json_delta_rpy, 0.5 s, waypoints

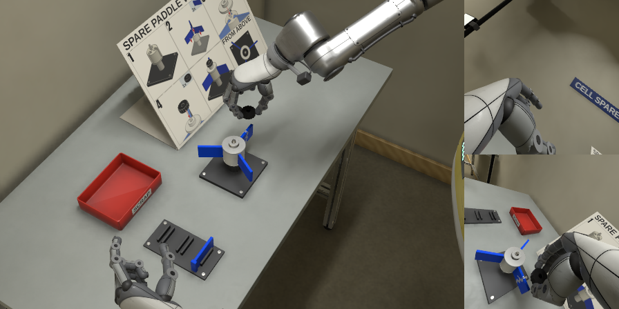R 470 -428 145, 1 1 -100, 99 17 1, 26, tips 15 29 134, 26 71 135, 7 72 135, -11 47 60. L 604 11 246, 29 -96 -1, -87 -26 -41, 45, tips 12 -8 134, 17 -92 136, 7 -47 80, -11 -43 71. Camera 373 521 1151, 9 -63 -77, -99 -14 0

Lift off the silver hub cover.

{"right": {"position": {"x": -36.7, "y": -96.0, "z": -10.0}, "rotation": {"roll": -0.5, "pitch": -0.1, "yaw": -21.5}, "grip": 0.11, "thumb": {"thumb_x": -2.0, "thumb_y": 15.2, "thumb_z": -4.1}, "index": {"index_x": -0.9, "index_y": -6.2, "index_z": -2.1}, "middle": {"middle_x": 0.0, "middle_y": -7.1, "middle_z": -2.7}, "ring": {"ring_x": 0.0, "ring_y": -0.8, "ring_z": 0.6}}, "left": {"position": {"x": -34.0, "y": -115.8, "z": -30.0}, "rotation": {"roll": 12.5, "pitch": 8.7, "yaw": -9.5}, "grip": 0.26, "thumb": {"thumb_x": 0.3, "thumb_y": -9.6, "thumb_z": -0.5}, "index": {"index_x": 0.0, "index_y": 10.2, "index_z": -0.6}, "middle": {"middle_x": 0.0, "middle_y": 0.0, "middle_z": -1.0}, "ring": {"ring_x": 0.0, "ring_y": 0.0, "ring_z": -1.0}}}
